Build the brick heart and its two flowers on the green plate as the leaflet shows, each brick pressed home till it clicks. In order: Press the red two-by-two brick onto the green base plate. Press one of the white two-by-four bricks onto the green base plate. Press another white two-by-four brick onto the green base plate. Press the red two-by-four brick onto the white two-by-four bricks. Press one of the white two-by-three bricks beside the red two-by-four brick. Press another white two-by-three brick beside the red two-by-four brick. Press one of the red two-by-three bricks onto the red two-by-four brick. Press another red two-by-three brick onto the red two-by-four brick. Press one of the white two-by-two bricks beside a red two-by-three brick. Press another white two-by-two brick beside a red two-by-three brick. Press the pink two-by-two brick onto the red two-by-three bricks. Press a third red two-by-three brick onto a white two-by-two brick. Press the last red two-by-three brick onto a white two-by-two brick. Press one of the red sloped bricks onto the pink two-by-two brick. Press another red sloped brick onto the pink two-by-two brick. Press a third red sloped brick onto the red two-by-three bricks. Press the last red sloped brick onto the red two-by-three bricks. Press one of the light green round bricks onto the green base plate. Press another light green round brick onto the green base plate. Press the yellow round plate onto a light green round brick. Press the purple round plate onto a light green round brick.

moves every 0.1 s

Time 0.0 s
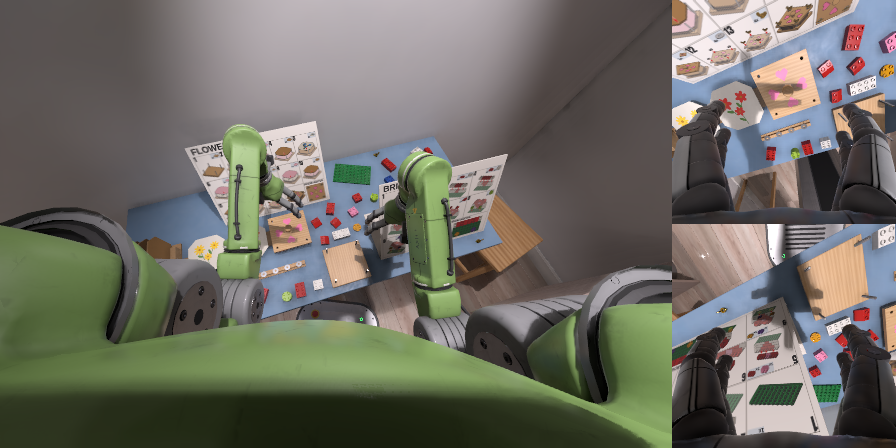C565 R544651314502600500401502510126t518426647i518574647m482574647r482426647e554616242 L458650330499600500599501489126t518574647i518426647m482426647r482574647e456611258

R500500499 L500499499
R494502501500499500500t500506500i500494500m500494500r500506500
R484505504500498500500t500512500i500489500m500489500r500511500 L500500499
R475513502500497500500t500511500i500489500m500489500r500511500e498507504
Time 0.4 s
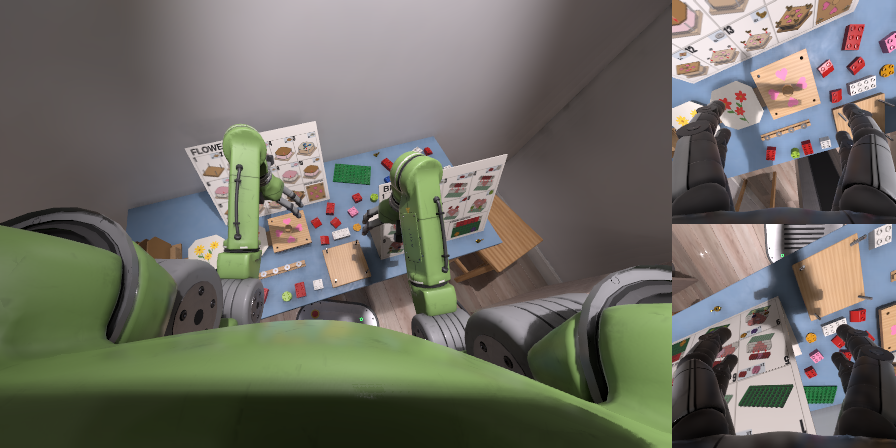C565 R539653315502600500400502508113t518435647i518565647m482565647r482435647e553617244 L458650330499600500599501489126t518574647i518426647m482426647r482574647e456611258

R471523496500496500500t500509499i500490499m500490499r500510499e500511497 Le500500500
R471528491501496500500t500506500i500489500m500489500r500511500e501512492
R474530488501496501500t500505500i500489500m500489500r500511500
R475531488501496501500t500505500i500488500m500488500r500512500
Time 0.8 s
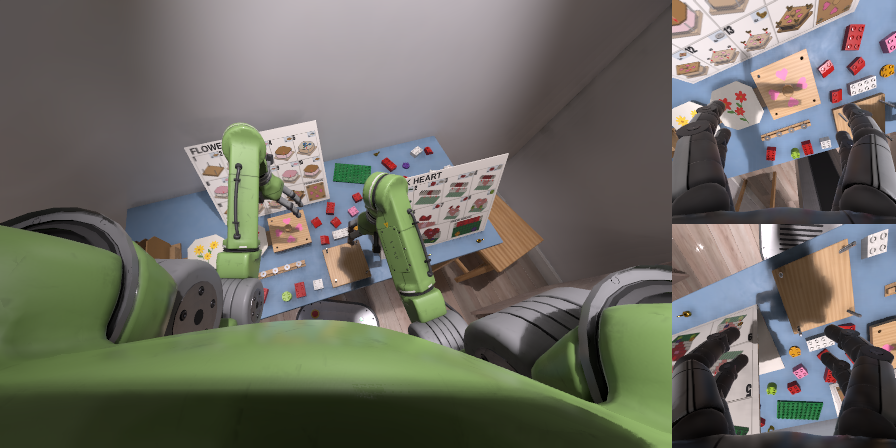C565 R527665312503600500400503502092t518444647i518552647m482552647r482448647e554621242 L458650330499600500599501489126t518574647i518426647m482426647r482574647e456610258

R474530492501496501500t500507500i500489500m500489500r500511500
R475524495500496501500t500508500i500489500m500489500r500511500
R477515496500497501500t500508500i500488500m500488500r500512500
R484508496t500509500i500489500m500489500r500511500
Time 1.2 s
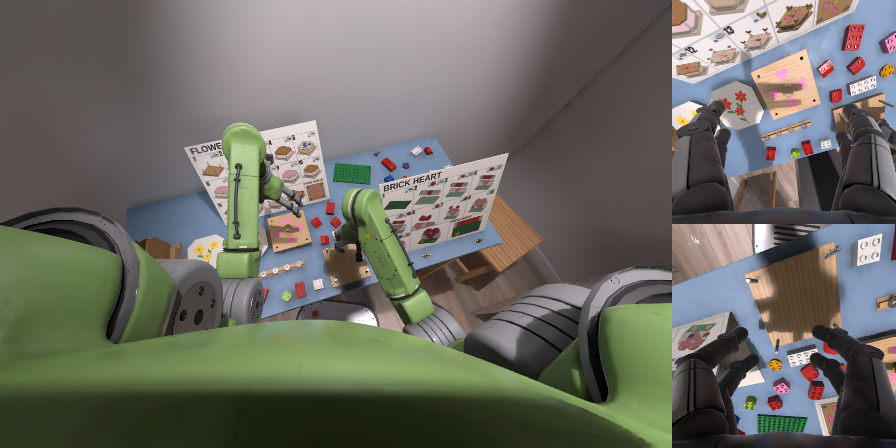C565 R516674310503600501400503497068t518454647i518538647m482538647r482462647e553627243 L458650330499600500599501489126t518574647i518426647m482426647r482574647e456610258

R493502497501499501500t500509500i500495500m500495500r500505500
Rt500509500i500496500m500496500r500504500
Rt500506500i500499500m500499500r500501500
Rt500506499i500487498m500487498r500513498
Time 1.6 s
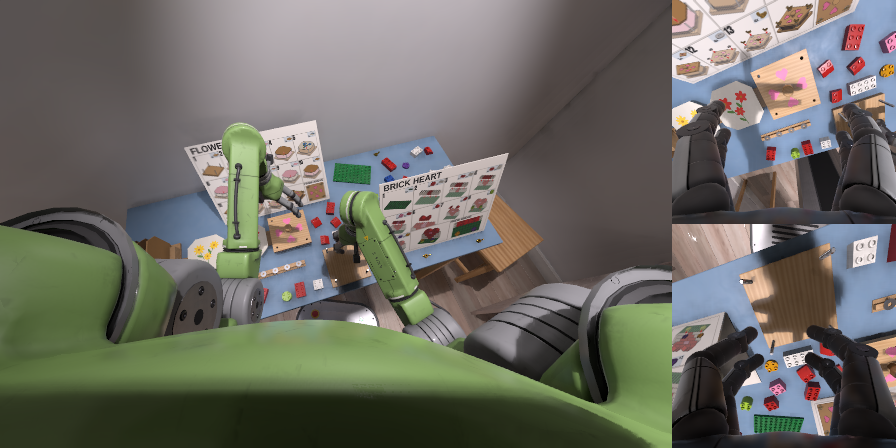C565 R515674310502600501400502496053t518464647i518533647m482533647r482467647e553628243 L458650330499600500599501489126t518574647i518426647m482426647r482574647e456610258

R500500500t500502500i500498500m500498500r500502500
Rt500504499i500495499m500495499r500505499 B501501501
Rt500503500i500505500m500505500r500495500 B504507510
Rt500502500i500504500m500504500r500496500 B510517525
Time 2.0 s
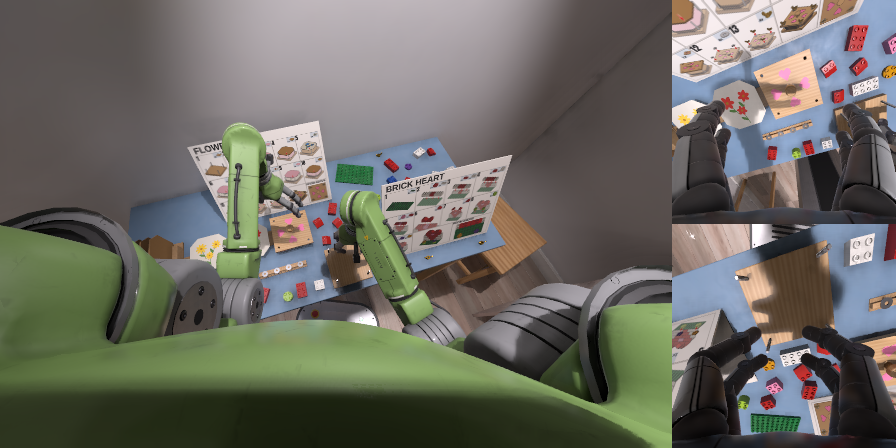C565 R515674310501600502400501496045t518468646i518529646m482529646r482471646e552628243 L457649331499600501599502489126t518574647i518426647m482426647r482574647e455610259

B516528541
B521538554
R495501503499500499500 B525544563
B526547567
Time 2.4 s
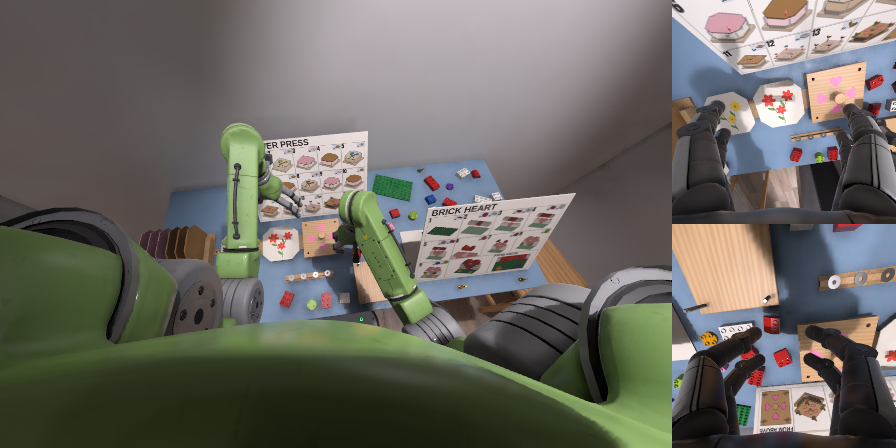C565 R515674310502600501400502496047t518468646i518532646m482532646r482468646e555628239 L457650330499600500599501490126t518574647i518426647m482426647r482574647e459610257

B525547567
B523543562
R501498495 B520536552
B515526539
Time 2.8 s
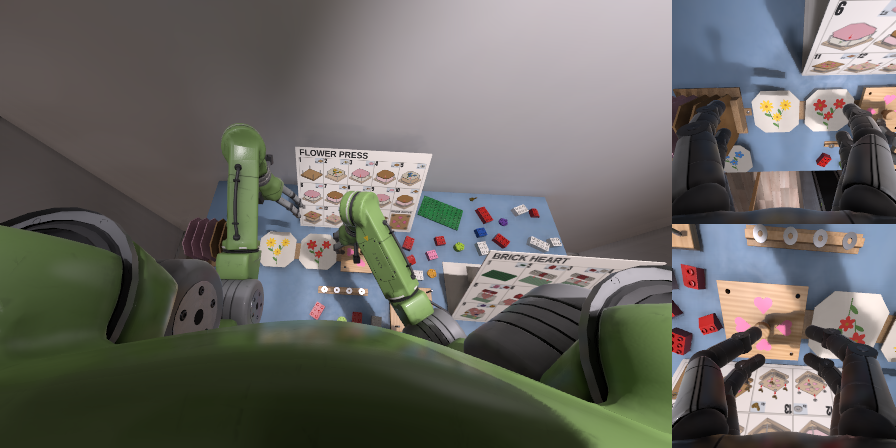C565 R516674309503600501400503496047t518468646i518532646m482532646r482468646e556628240 L459650329500600500599500489126t518574647i518426647m482426647r482574647e459610256

B509515523
hold
hold
hold
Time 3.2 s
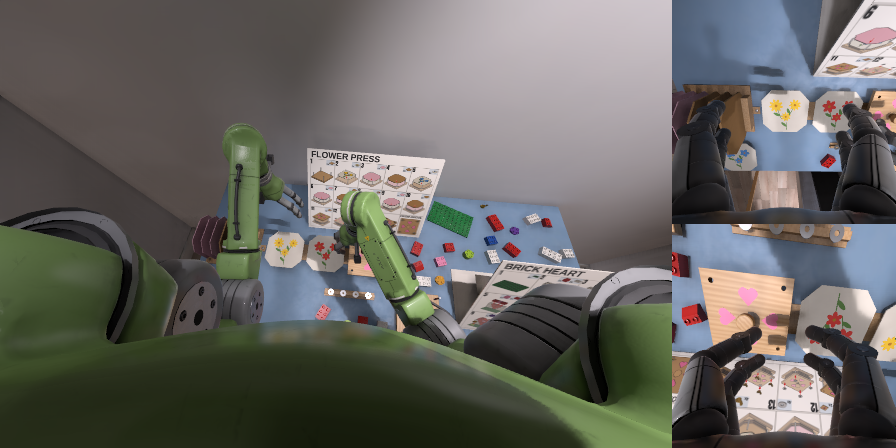C565 R516674309502600501400502496047t518468646i518532646m482532646r482468646e553628242 L458649330499600500599501489126t518574647i518426647m482426647r482574647e456610258

hold
hold
hold
hold
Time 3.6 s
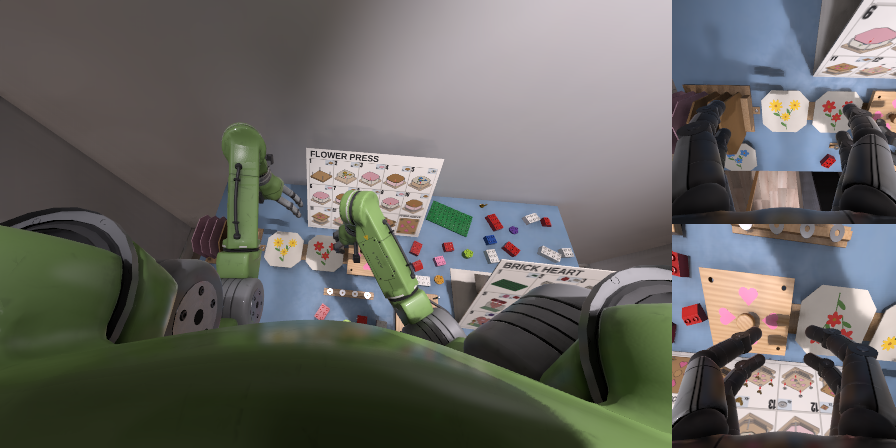C565 R516674309502600501400502496047t518468646i518532646m482532646r482468646e553628243 L458650330499600500599501489126t518574647i518426647m482426647r482574647e456610258

hold
hold
R510494507
R519489516
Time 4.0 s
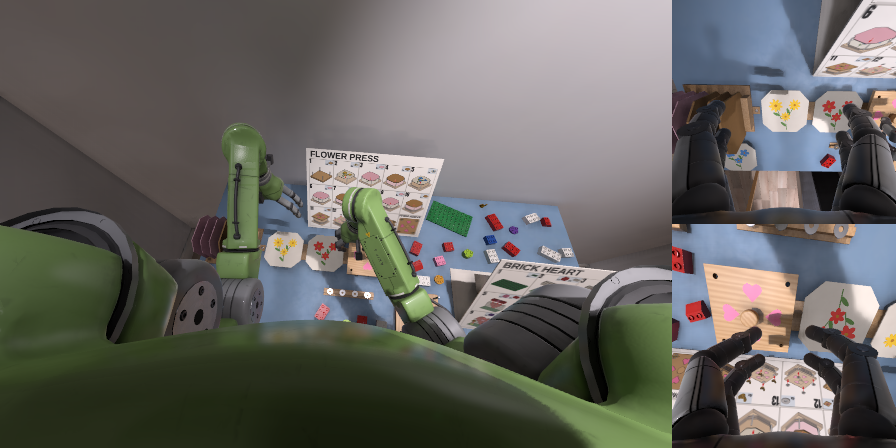C565 R518673312502600501400502496047t518468646i518532646m482532646r482468646e552627244 L458650330499600500599501489126t518574647i518426647m482426647r482574647e456610258

R532490522
R545493523500499500500
R554495523
R558496522
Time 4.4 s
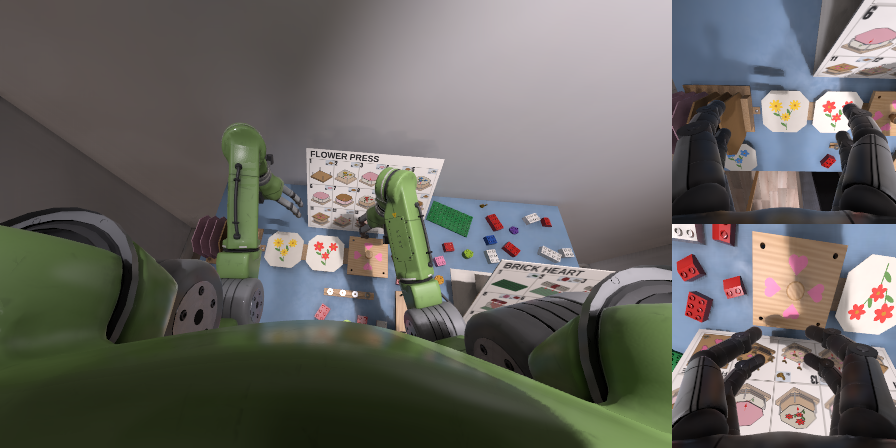C565 R538670322501600500400501495047t518468646i518532646m482532646r482468646e553625247 L458650330499600500599501489126t518574647i518426647m482426647r482574647e456610258

R560497519
R560499514
R561499509501499498500
R561499504
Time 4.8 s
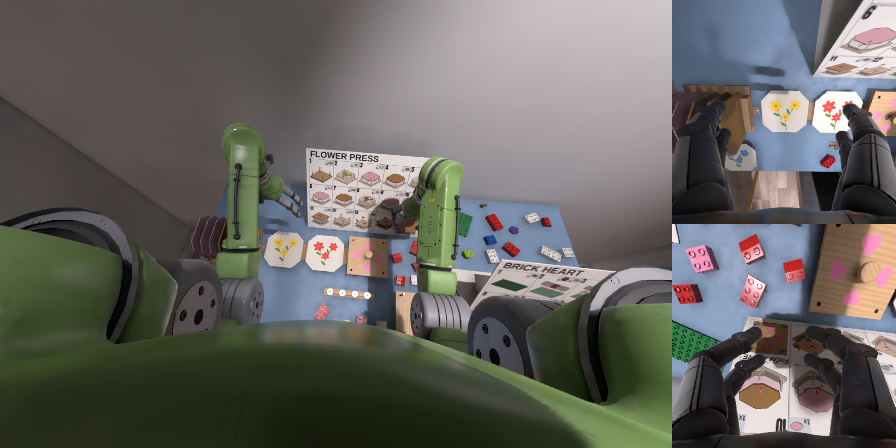C565 R565669328501600501400501494047t518468646i518532646m482532646r482468646e555623252 L458650330499600500599501489126t518574647i518426647m482426647r482574647e456610258

R562501499500499499500
R562505494e512496507
R561510489e512499504
R557516486e512502502
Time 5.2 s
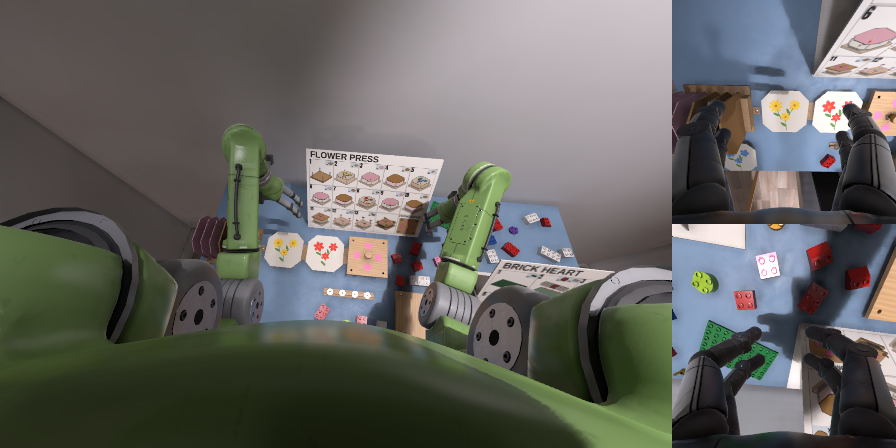C565 R591673325501600501400501494047t518468646i518532646m482532646r482468646e560622256 L458650330499600500599501489126t518574647i518426647m482426647r482574647e456610258

R548522485500499498500
R538526486
R523525490
R511520495501500499500
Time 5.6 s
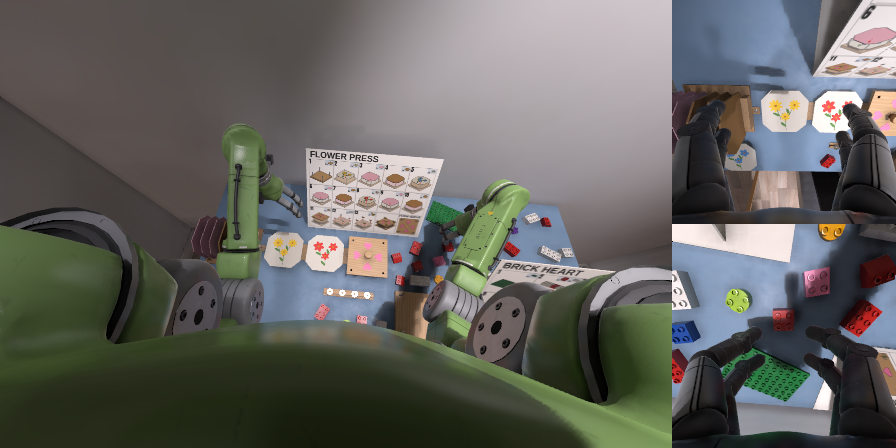C565 R605684320501600500400501493047t518468646i518532646m482532646r482468646e564625256 L458650330499600500599501489126t518574647i518426647m482426647r482574647e455610258

R503511498
hold
R499500499
hold
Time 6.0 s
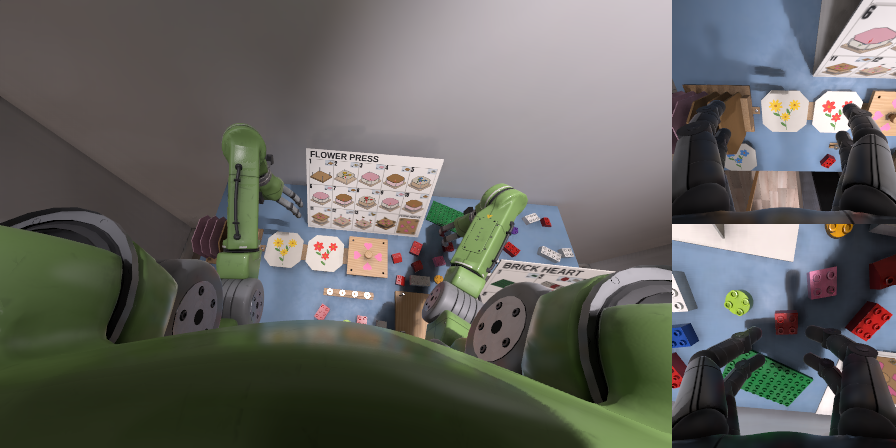C565 R606686320502600501400502493047t518468646i518532646m482532646r482468646e564626256 L458650330499600500599501489126t518574647i518426647m482426647r482574647e456610258

hold
hold
R499499499
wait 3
R498504500
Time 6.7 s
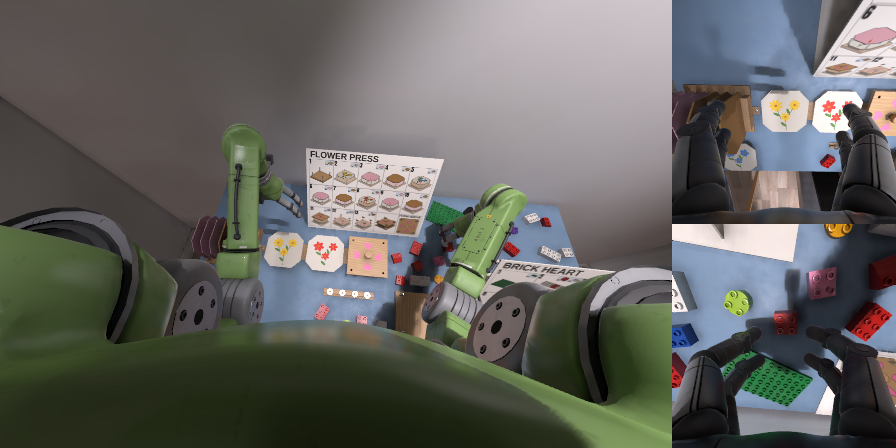C565 R606686320502600501400502493047t518468646i518532646m482532646r482468646e564626256 L458650330499600500599501489126t518574647i518426647m482426647r482574647e456610258

R497510501
R498515501
R499517500
R499514500
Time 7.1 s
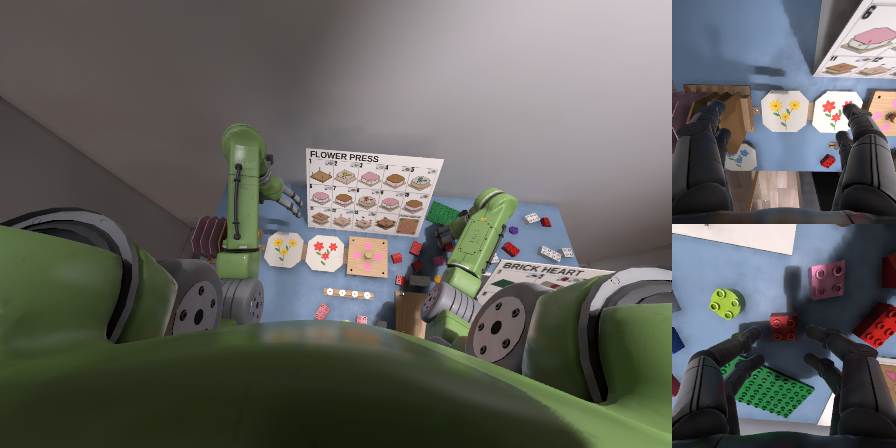C565 R605693321502600501400502493047t518468646i518532646m482532646r482468646e564628256 L458650330499600500599501489126t518574647i518426647m482426647r482574647e456610258

R499509499
R499504499
hold
hold
R500502499t500502500i500498500m500498500r500502500
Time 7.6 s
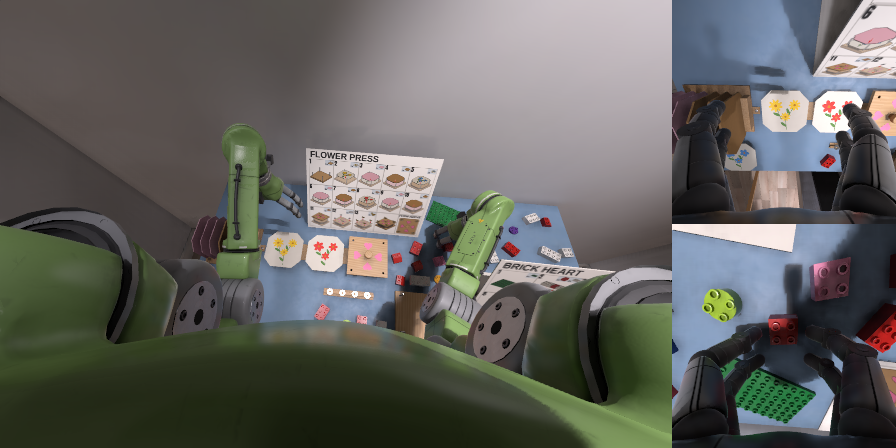C565 R605694321502600501400502493047t518468646i518532646m482532646r482468646e564629256 L458650330499600500599501489126t518574647i518426647m482426647r482574647e456610258

R500504499t500508500i500492500m500492500r500508500
Rt500511500i500489500m500489500r500511500
Rt500511500i500489500m500489500r500511500
Rt500511500i500489500m500489500r500511500
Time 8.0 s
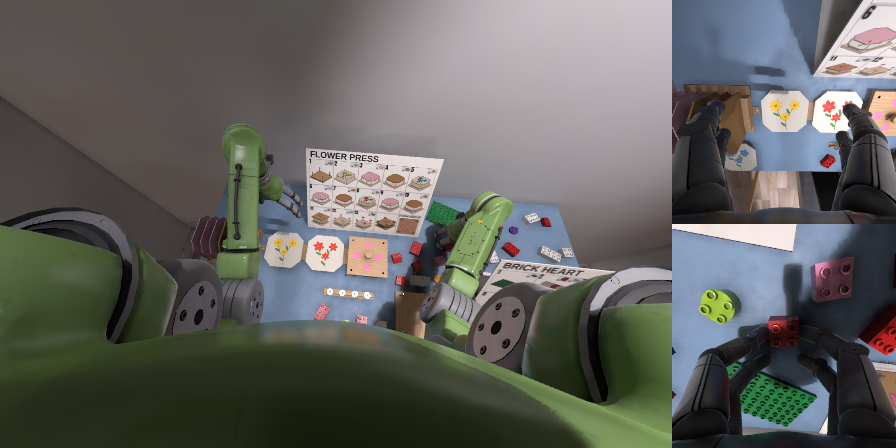C565 R605696320502600501400502493029t518478647i518523647m482522646r482478646e564629256 L458650330499600500599501489126t518574647i518426647m482426647r482574647e456610258

R500497500t500501499i500498499m500499499r500501499
R499487500t500503498i500492497m500497498r500503498
R499476500500502500500t500507496i500487494m500493496r500507496
R501473502500511500500i500488496
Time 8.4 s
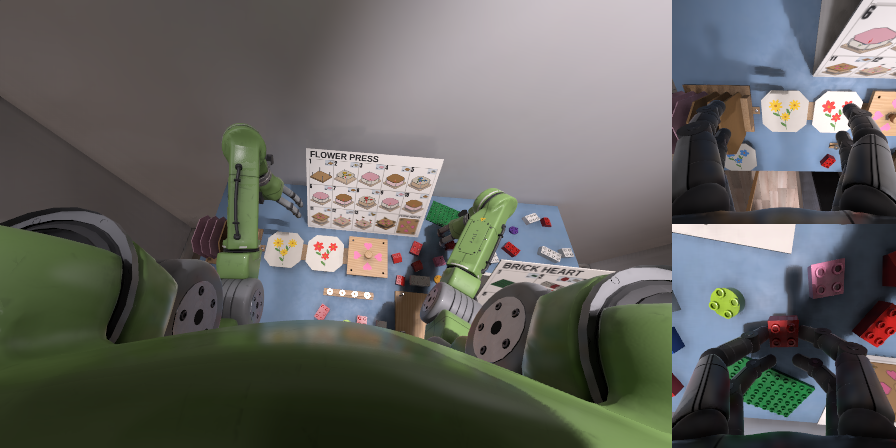C565 R605690321502600501400502494027t518478646i518522646m482516644r482484644e564628256 L458650330499600500599501489126t518574647i518426647m482426647r482574647e456610258

R504477505500521500500t500510497i500487496m500493498r500507498
R506482510500528500500
R508486514500531500500
R510490517500532500500
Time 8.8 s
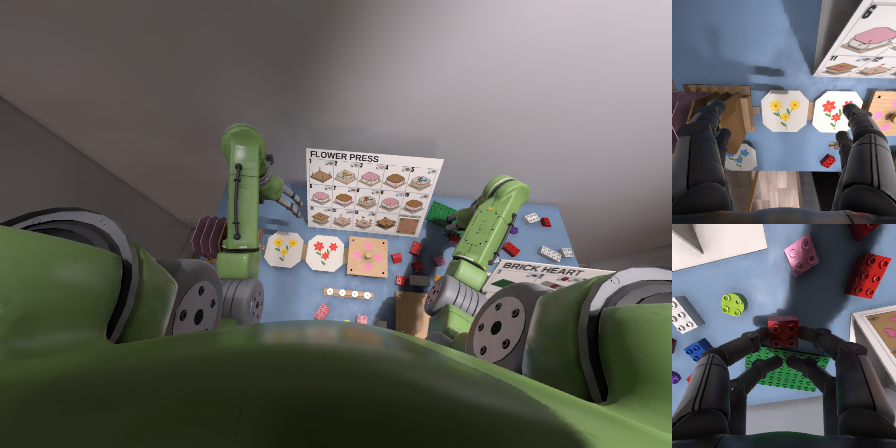C565 R608682326503600500406502533027t518479646i518522646m482509642r482491642e567626260 L458650330499600500599501489126t518574647i518426647m482426647r482574647e456610258

R510492518500532500500
R510494518500532500500
R510496519500532500500
R510498519500532500500
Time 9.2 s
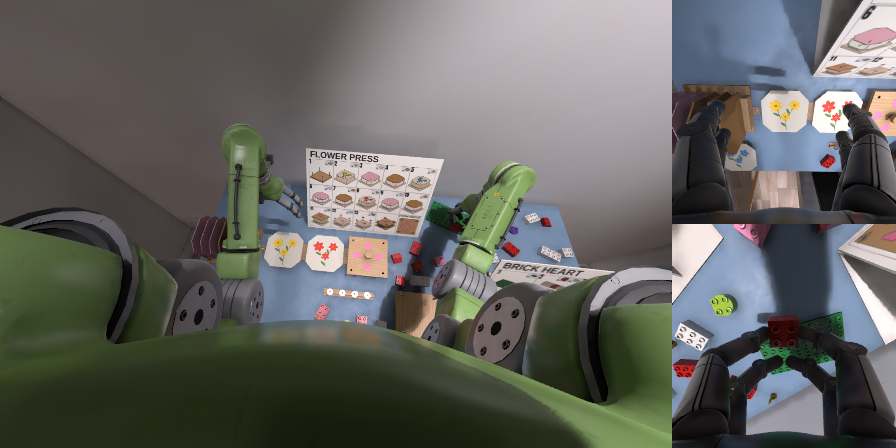C565 R613680335502600499432503573027t518479646i518522646m482509642r482491642e572625269 L458650330499600500599501489126t518574647i518426647m482426647r482574647e456610258

R510499519501532500500
R510499519501532500500
R510501518501532500500
R510503518501532499500
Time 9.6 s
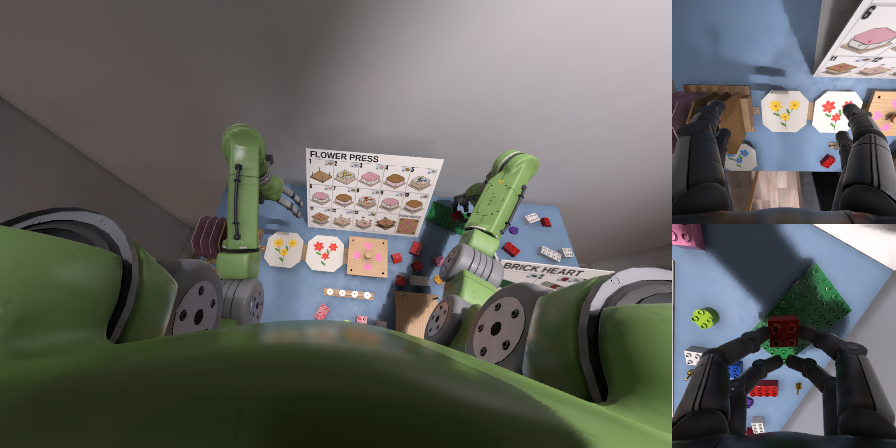C565 R618680343501600498475502597027t518479646i518522646m482509642r482491642e577623277 L458650330499600500599501489126t518574647i518426647m482426647r482574647e456610258

R510506517500532499500
R509509516500532500500
R508512514501531500500
R506513510501528499500
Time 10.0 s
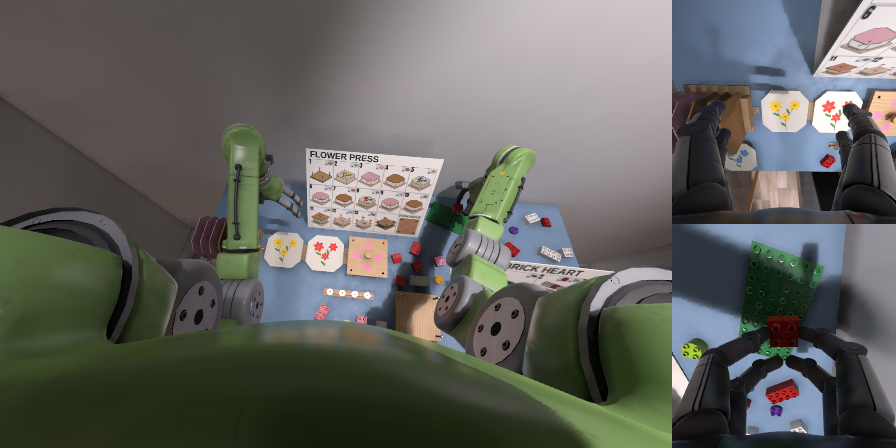C565 R623685350500600497523503597027t518479646i518522646m482509642r482491642e581621284 L458650330499600500599501489126t518574647i518426647m482426647r482574647e455610258

R503513505501523499500
R500514501501515499500
R499513500501508500500
R500508500
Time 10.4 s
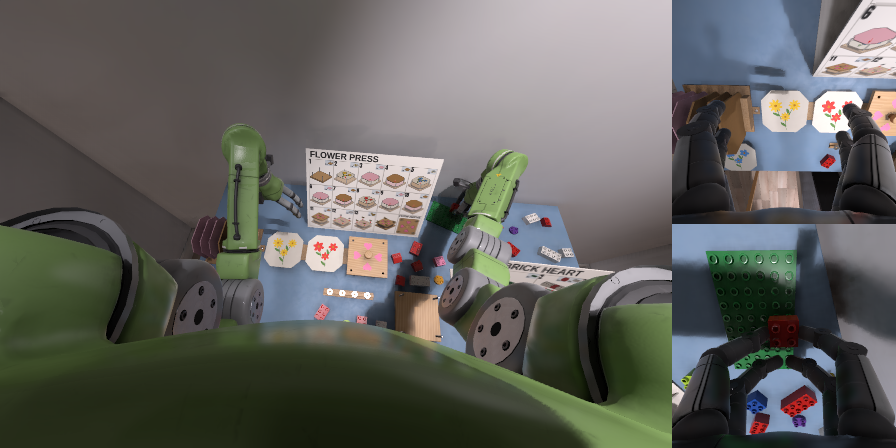C565 R624691352500600497546503589027t518479646i518522646m482509642r482491642e582622286 L458650330499600500599501489126t518574647i518426647m482426647r482574647e455610257

R500502499
hold
hold
R499499499
Rt500512496i500483495m500497499r500503499
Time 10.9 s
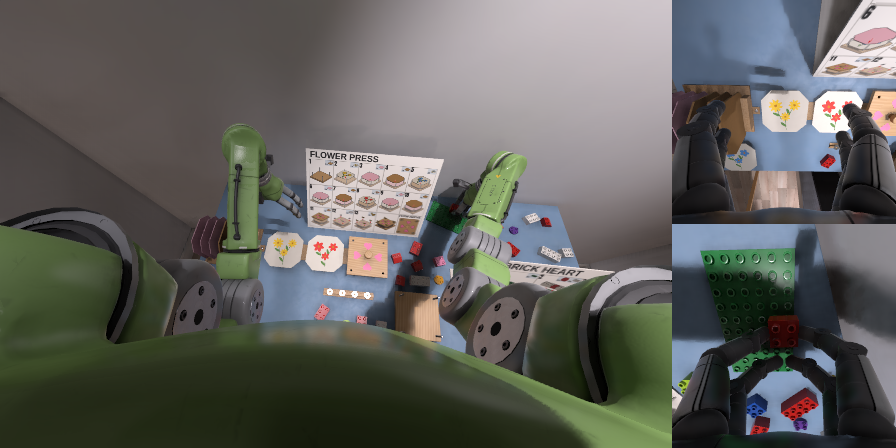C565 R624692352499600497546503589027t518479646i518522646m482509642r482491642e582622286 L458650330499600500599501489126t518574647i518426647m482426647r482574647e455610258

R498500498500501499500t500520491i500472488m500486493r500514493
R497501497t500526488i500465482m500479488r500521488
Ri500464482
R498500499t500527488i500463481m500481489r500519489
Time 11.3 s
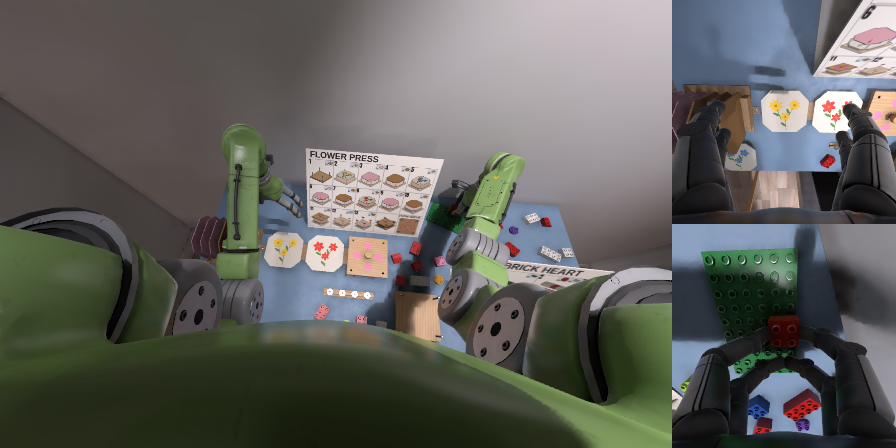C565 R624692351500600497547502588025t518480646i518521646m482505641r482495641e582623285 L458650330499600500599501489126t518574647i518426647m482426647r482574647e455610258

hold
R499501499
R499501499
R499501499
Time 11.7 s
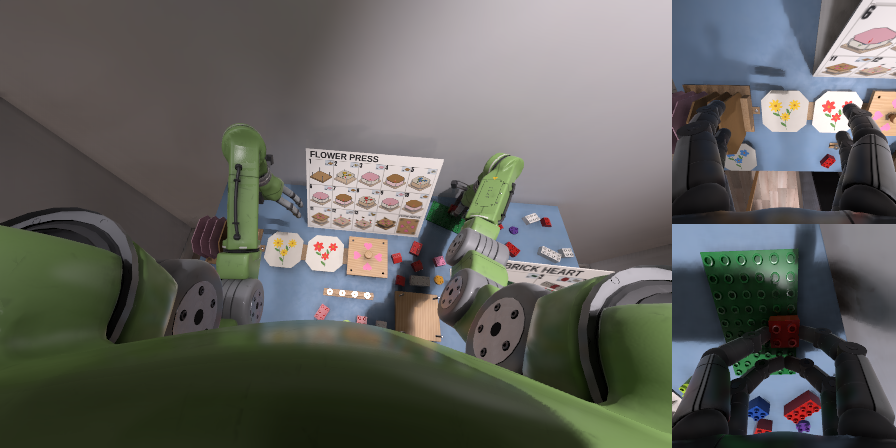C565 R624693351500600497547502588025t518480646i518521646m482505641r482495641e581623285 L458650330499600500599501489126t518574647i518426647m482426647r482574647e455610258

hold
hold
hold
hold
R500499499
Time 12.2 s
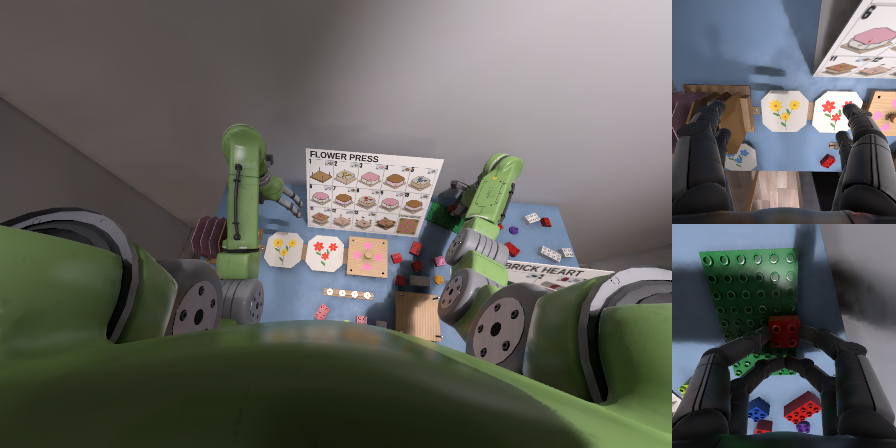C565 R624693351500600497547502588025t518480646i518521646m482505641r482495641e581623285 L458650330499600500599501489126t518574647i518426647m482426647r482574647e455610258

R500500499
R500502499
R499504499
R499506499
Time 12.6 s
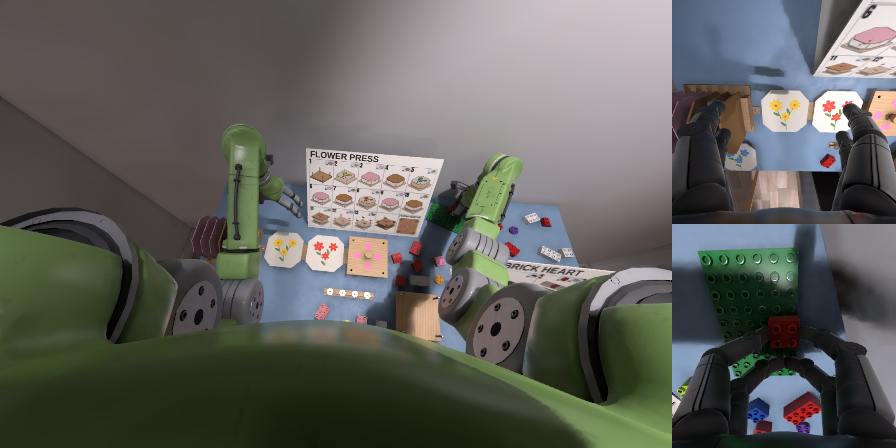C565 R624694352500600498547502588025t518480646i518521646m482505641r482495641e582623286 L458650330499600500599501489126t518574647i518426647m482426647r482574647e456610258

R499508498
R500509498
R500508498
R499507498
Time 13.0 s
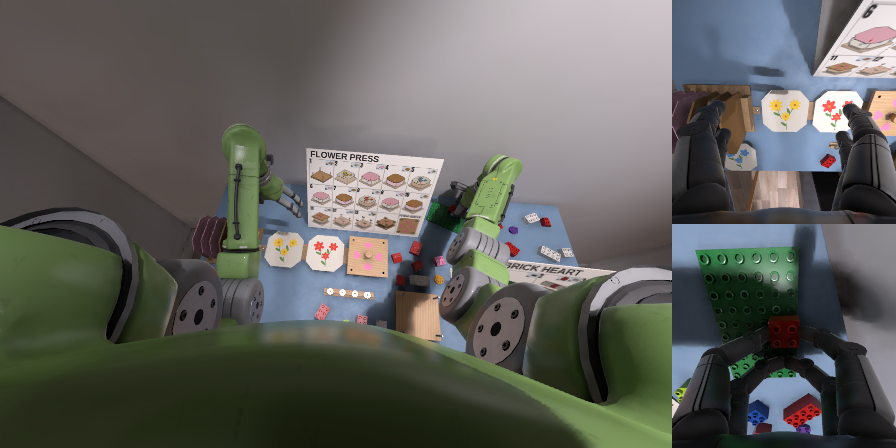C565 R624695352500600498547502588025t518480646i518521646m482505641r482495641e583623286 L458650331499600500599501489126t518574647i518426647m482426647r482574647e456610259

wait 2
R499506498
R499505499
R500504499
R500503498
R501503497
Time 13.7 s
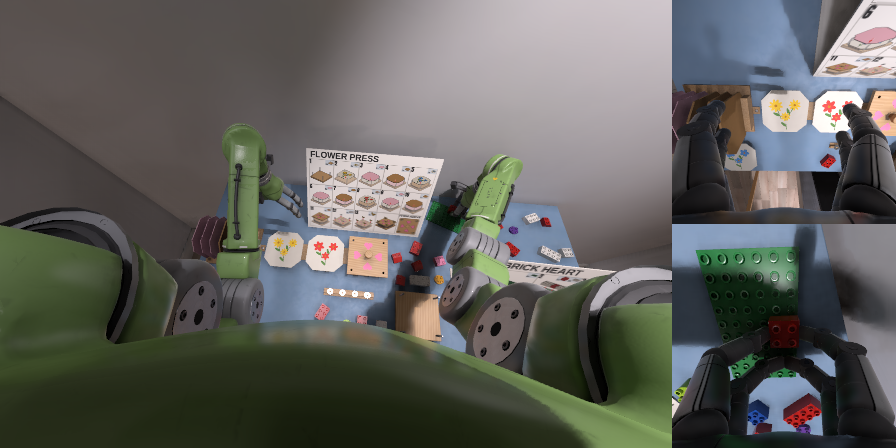C565 R624694352500600498547502588025t518480646i518521646m482505641r482495641e582623286 L458650330499600500599501489126t518574647i518426647m482426647r482574647e456610258

R502503496500500500500
R505503493
R508502491
R509502490
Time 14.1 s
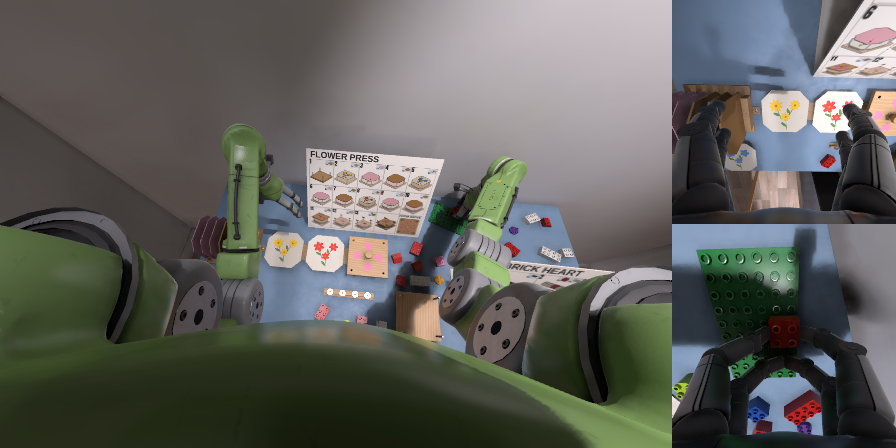C565 R627694349499600498547502588025t519481646i518521646m482505641r482495641e583623284 L458650330499600500599501489126t518574647i518426647m482426647r482574647e456610258

R508503492
R505503493
R503502494
hold
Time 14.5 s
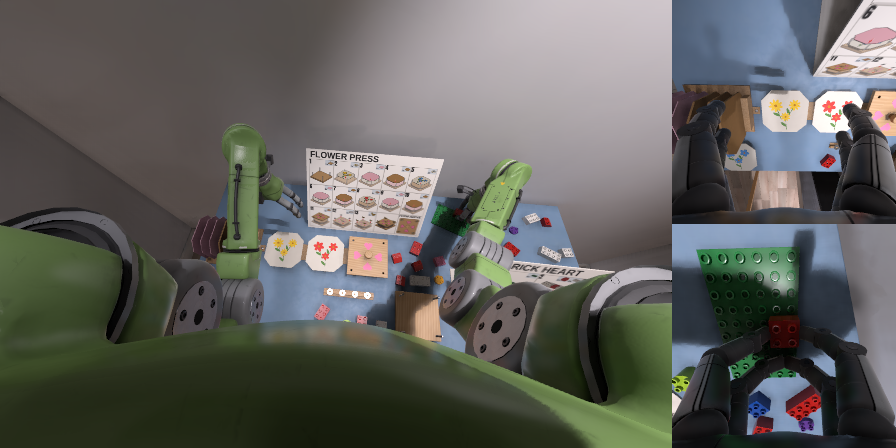C565 R629694348500600498547502588025t519481646i518521646m482505641r482495641e584624283 L458650330499600500599501489126t518574647i518426647m482426647r482574647e456610258

hold
hold
R500499499500500500500
hold
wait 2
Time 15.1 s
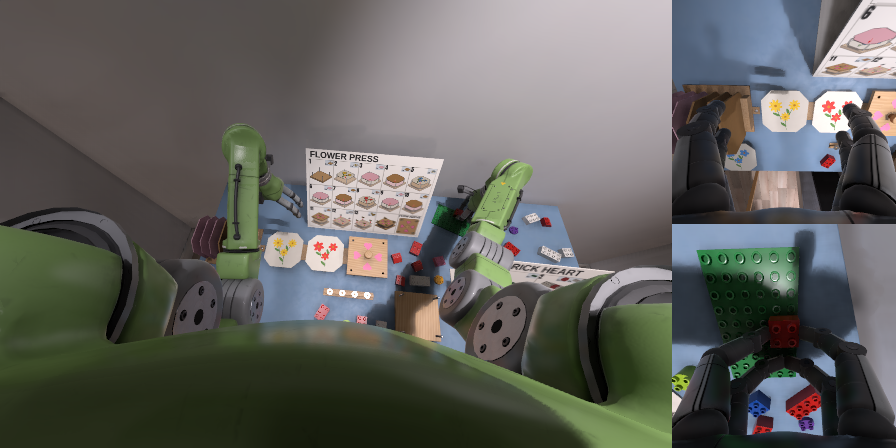C565 R629694348500600498547502588025t519480646i518521646m482505641r482495641e583624283 L458650330499600500599501489126t518574647i518426647m482426647r482574647e455610258

Rt500524490i500466484m500483491r500517491
Rt500511496i500484494m500492496r500508496
Rt500499500i500500501m500500501r500500501
R499500499i500501500m500501500r500499500
Rt500499500i500501500m500501500r500499500
Rt500499499i500501499m500502499r500498499
Rt500496500i500503500m500503500r500497500
Rt500489500i500510500m500517503r500483503
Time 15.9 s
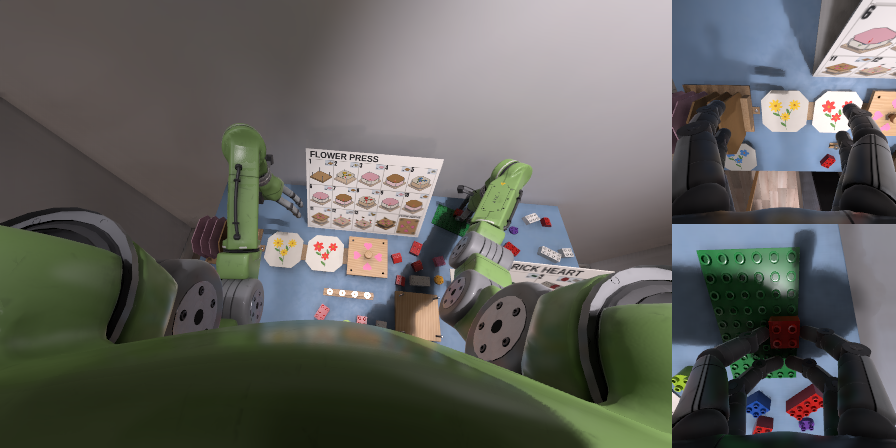C565 R628695347499600498547502588034t519476646i518526646m482510641r482490641e583624283 L458650330499600500599501489126t518574647i518426647m482426647r482574647e455610258

Rt500481501i500515501m500525505r500475505
Rt500487500i500511500m500523504r500477504
Rt500495500i500504500m500514502r500486502
Rt500501500m500507501r500491501
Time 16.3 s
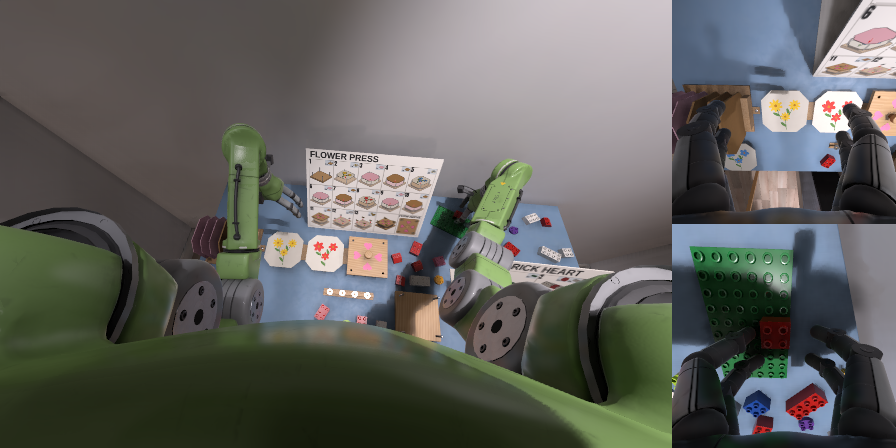C565 R629694348500600498547502588060t519461646i518537647m482534646r482467646e583624283 L458650330499600500599501489126t518574647i518426647m482426647r482574647e456610258

Rr500493501
Rm500502500r500494501
Rr500494501
R499497498
R499493498
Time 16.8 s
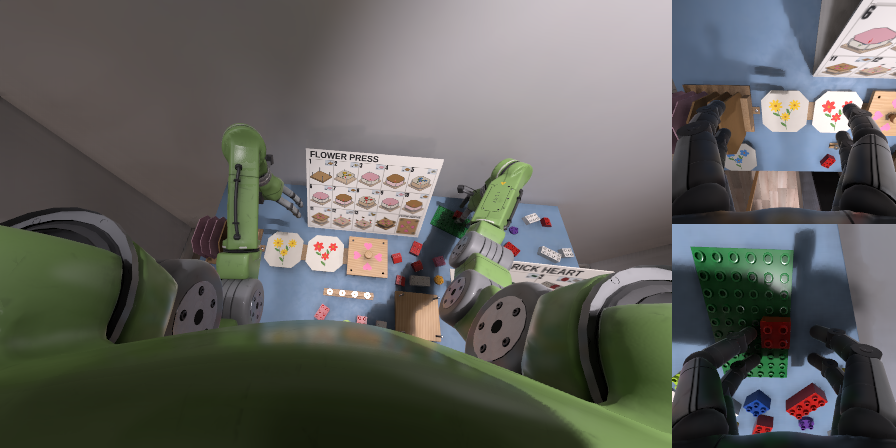C565 R628694347499600498547502588058t519462646i518537647m482537647r482461647e583624283 L458650330499600500599501489126t518574647i518426647m482426647r482574647e455610258

R500486498r500500499
R500481498r500503499
R500482499
R500485499r500502500
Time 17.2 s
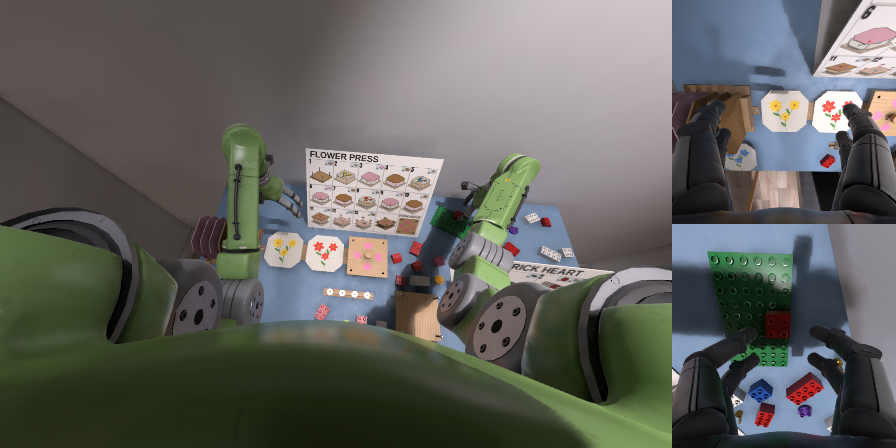C565 R629688347500600498547502588058t519462646i518537647m482537647r482462646e583623282 L458650330499600500599501489126t518574647i518426647m482426647r482574647e455610258

R499491500
R499496500499500500500
hold
hold
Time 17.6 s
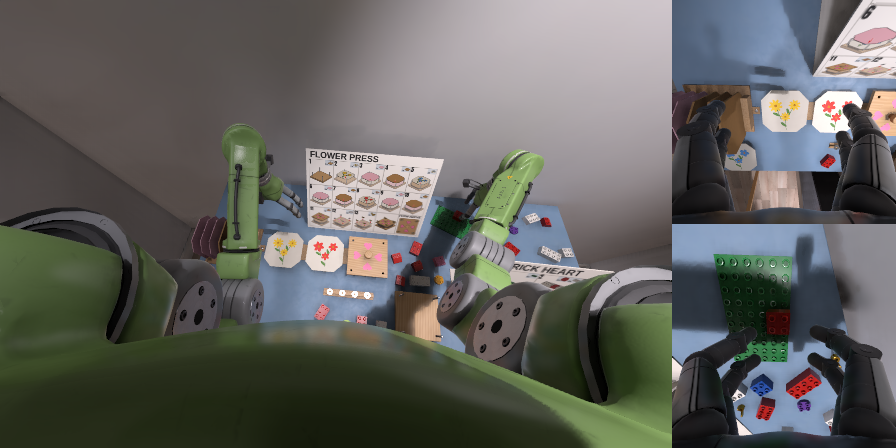C565 R629685347500600497547503588058t519462646i518537647m482537647r482463646e583622283 L458650330499600500599501489126t518574647i518426647m482426647r482574647e455610258

hold
R499496499 L499497499
R499490499e500491500 L499490499e500493502
R499482499e500483500 L499482499e500484501
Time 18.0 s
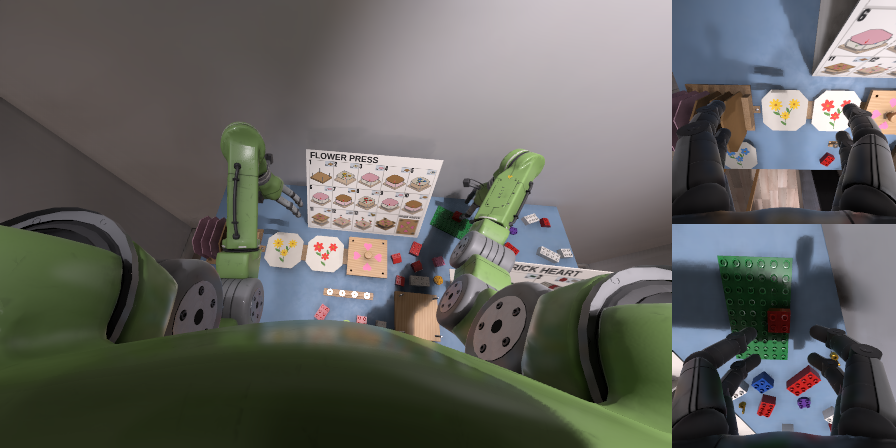C565 R628685347500600497547503588058t519462646i518537647m482537647r482463646e583623283 L458649330499600500599501489126t518574647i518426647m482426647r482574647e455611258

R500475499e500479500 L499477499e500479502
R500475499e500479501 L499476498e500479502
R499478499e500479501 L499478499e500480501
R499479499e500479501 L499480499e500480501
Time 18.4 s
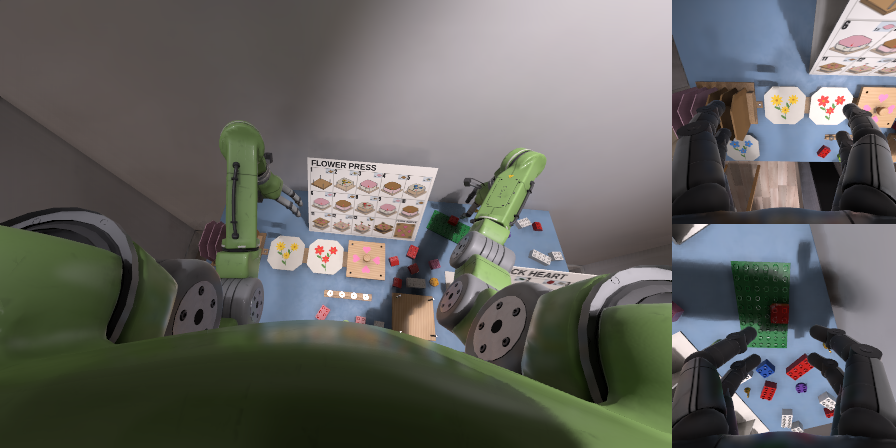C565 R628684347500600497547503588058t519462646i518537647m482537647r482463646e583623283 L458648330499600500599501489126t518574647i518426647m482426647r482574647e455611258

R499479499e500479500 L499479499e500480501
R500479499e500479500 L499479499e500479501
R499480499e500479500 L500480499e500479501
R499483499e500479501 L500485499e500481500
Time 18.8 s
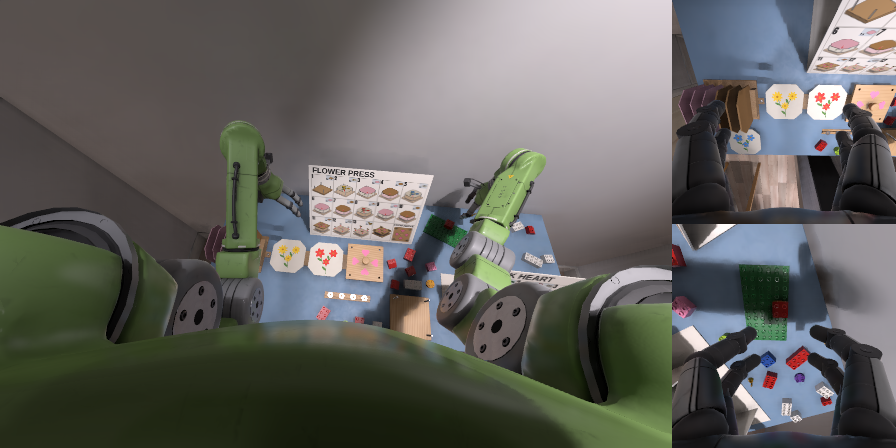C565 R629684347500600497547502588058t519462646i518537647m482537647r482463646e583623283 L458648330499600500599501490126t518574647i518426647m482426647r482574647e455611258

R499491499e500486500 L499492499
hold
hold
hold
